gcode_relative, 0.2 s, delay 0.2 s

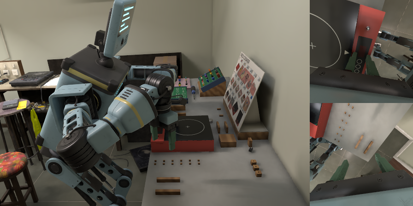R 408 -380 197, -1 0 -100, 70 -71 -1, 80. L 359 -47 86, -2 0 -100, -100 -1 2, 28. Base. Camera 482 -1143 673, -11 91 -39, 99 9 -7

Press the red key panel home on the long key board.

T2 G91 G1 X0.2 Y0.3 Z-5.8
